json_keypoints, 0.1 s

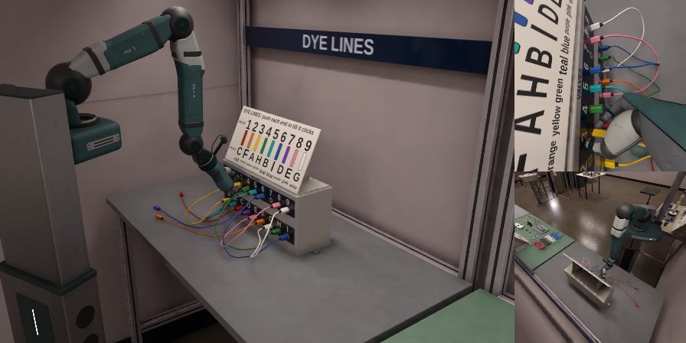R 491 -249 154, 90 0 -43, -37 -52 -77, 11, tips 17 28 124, 15 64 125, 7 44 73. Base. Camera -795 -1072 737, 82 47 -34, 50 -87 -1
{"arm": {"points": [382.5, -248.8, 205.3, 496.6, -240.7, 165.7, 485.3, -256.8, 141.9], "thumb": [16.7, 28.1, 124.3], "index": [15.4, 64.2, 124.5], "middle": [6.6, 43.8, 73.5]}, "base": [0.0, 0.0, 0.000]}

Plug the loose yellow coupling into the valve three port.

{"arm": {"points": [380.5, -247.0, 202.4, 494.9, -237.4, 163.9, 483.8, -254.5, 139.8], "thumb": [15.7, 28.3, 124.0], "index": [14.1, 66.8, 124.4], "middle": [6.6, 43.8, 73.6]}}
